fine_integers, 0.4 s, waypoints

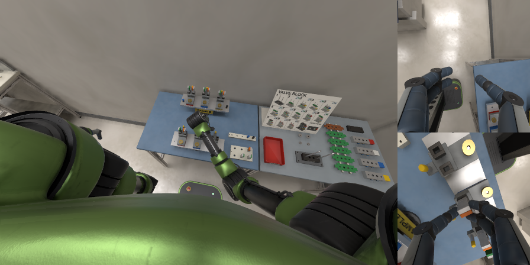R 483 71 169, -5 3 -100, -93 36 6, 12, tips 0 -16 145, 12 17 147, -12 10 145. L 238 570 336, 11 23 -97, 98 -19 7, 41, tips 0 30 145, 12 -29 146, -12 -29 147. Base. Camera 94 15 962, 43 8 -90, 19 -98 0
48310,7123,16883,17613,-25751,-832,1214,0,-1577,14477,1151,1667,14655,-1152,1026,14471,23759,57026,33648,-23200,-19213,-3623,4130,0,2980,14514,1152,-2860,14647,-1151,-2859,14662,0,0,0

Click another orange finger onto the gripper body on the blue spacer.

48291,6980,17150,17549,-25819,-699,0,0,-1406,14447,1151,1458,14567,-1152,1018,14475,23741,56986,33659,-23334,-19028,-3582,4148,0,2975,14518,1152,-2824,14636,-1151,-2851,14668,-7,-52,0
